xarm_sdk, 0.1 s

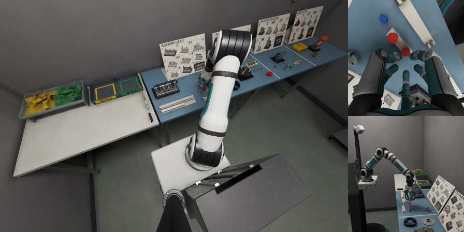R 542 -340 86, 0 0 -100, 8 100 0, 40, tips 0 -28 147, 26 -8 146, 16 23 146, -16 23 147, -26 -9 146. Base. Camera 4 158 783, 46 -20 -87, -39 -92 0
arm.set_servo_cartesian([542.4, -339.7, 86.2, -179.8, 0.1, 175.2])
arm.set_gripper_position(215)
arm.move_thumb(0.0, -27.9, 146.7)
arm.move_index(25.8, -8.2, 146.3)
arm.move_middle(16.3, 22.9, 146.3)
arm.move_ring(-16.3, 22.7, 146.6)
arm.move_little(-26.2, -8.6, 146.3)
base.move(0.0, 0.0, 0.0)

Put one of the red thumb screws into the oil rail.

arm.set_servo_cartesian([540.2, -342.0, 81.2, -179.8, 0.0, 175.1])
arm.move_index(26.2, -8.2, 146.5)
arm.move_middle(16.5, 23.0, 146.3)
arm.move_ring(-16.5, 22.9, 146.5)
arm.move_little(-26.6, -8.6, 146.4)
